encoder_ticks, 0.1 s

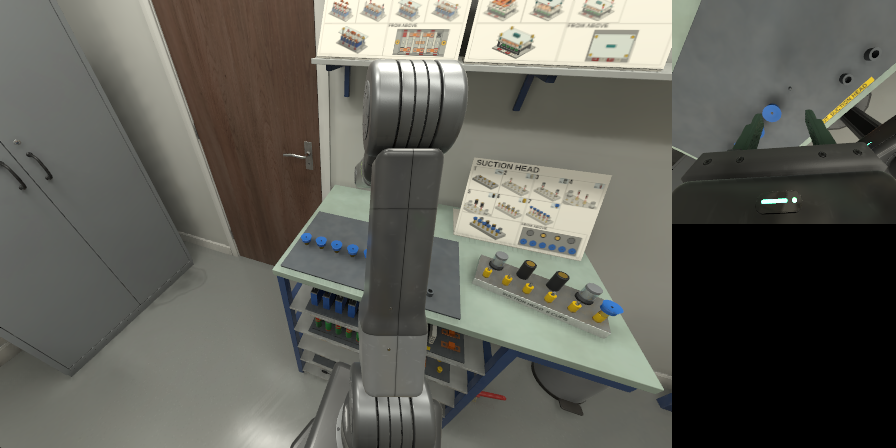R joints -21 31 91 0 59 65, 513 102 1002, 0 0 -100, -69 -72 0, 60. Torso joints 480. Base. Camera -89 31 1533, 73 28 -63, 36 -93 0
1811,2398,3079,2047,2715,2786,60,480,0,0,2048

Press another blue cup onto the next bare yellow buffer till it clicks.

1772,2437,3080,2047,2676,2820,60,480,0,0,2048
